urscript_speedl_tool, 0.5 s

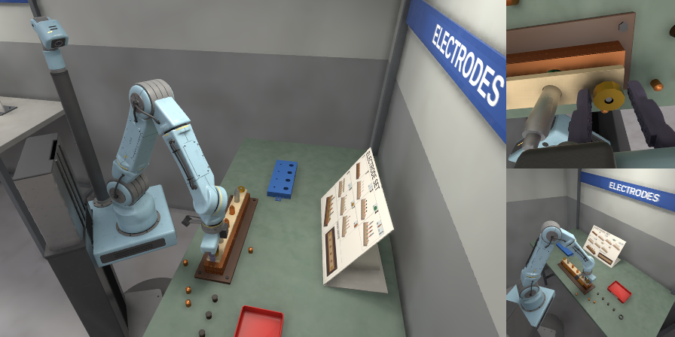R -129 783 708, 0 100 0, -13 0 -99, 37. Base. Camera 1734, -1 56 83, 100 1 0

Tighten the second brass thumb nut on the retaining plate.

speedl(in_tool([-0.030, 0.018, -0.001, 0.00, -0.01, -2.14]), a=5)
rq_move(123)
set_base([0.000, 0.000, 0.000])
